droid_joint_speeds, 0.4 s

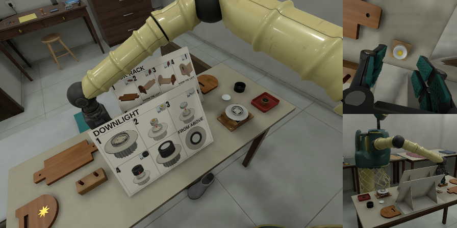R joints 114 60 41 85 -75 -65 -103, 765 -572 105, 0 0 -100, -87 -49 0, 58. Torso joints 656. Camera 458 -147 680, 4 -66 -75, -99 6 -11

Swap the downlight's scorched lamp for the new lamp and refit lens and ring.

[-0.11, -0.02, 0.01, -0.03, -0.02, 0.09, 0.00, 0.48, 0.002]
